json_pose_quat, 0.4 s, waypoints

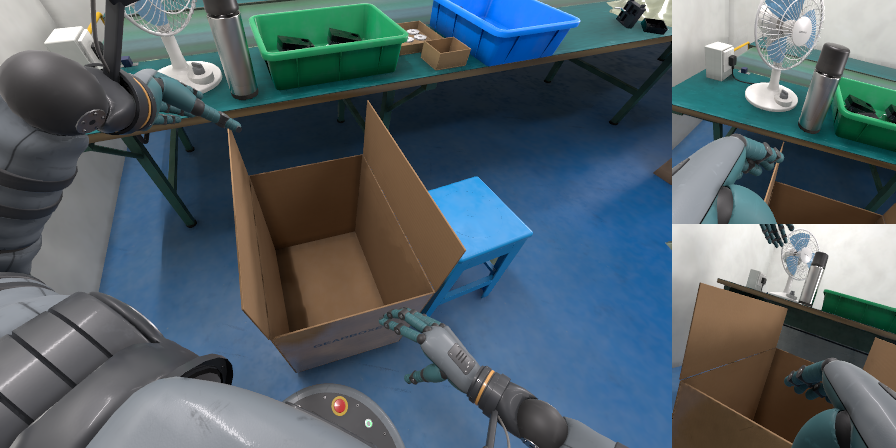R 276 -18 601, -5 61 -79, 53 69 50, 96, tips 15 -12 123, 21 106 124, 4 107 125, -12 107 122, -28 104 102. L 386 388 921, 70 -23 -68, -30 -95 1, 96, tips 15 12 123, 21 -106 124, 4 -106 125, -13 -107 122, -28 -104 102. Camera 118 34 1162, 53 27 -81, 45 -89 0
{"right": {"position": [0.276, -0.018, 0.601], "rotation": [0.114, -0.253, -0.911, -0.305], "gripper": 0.096, "thumb": [0.015, -0.012, 0.123], "index": [0.021, 0.106, 0.124], "middle": [0.004, 0.107, 0.125], "ring": [-0.012, 0.107, 0.122], "little": [-0.028, 0.104, 0.102]}, "left": {"position": [0.386, 0.388, 0.921], "rotation": [0.067, 0.906, -0.137, 0.394], "gripper": 0.096, "thumb": [0.015, 0.012, 0.123], "index": [0.021, -0.106, 0.124], "middle": [0.004, -0.106, 0.125], "ring": [-0.013, -0.107, 0.122], "little": [-0.028, -0.104, 0.102]}}

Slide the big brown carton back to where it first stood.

{"done": true}
